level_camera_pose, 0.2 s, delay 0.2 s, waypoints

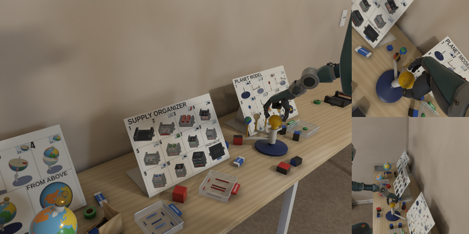R 435 544 1103, 0 100 0, -78 1 62, 59, tips 15 10 124, 24 83 125, 7 84 125, -10 40 66, -21 40 60. Base. Camera 709, -1 44 90, 100 2 0
R609636526500600500422501562059t500500500i500500500m500500500r500500500l500500500 B500500500

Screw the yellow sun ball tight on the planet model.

R609636526500600500409500541060t500501500i500501500m500500499 B499500500
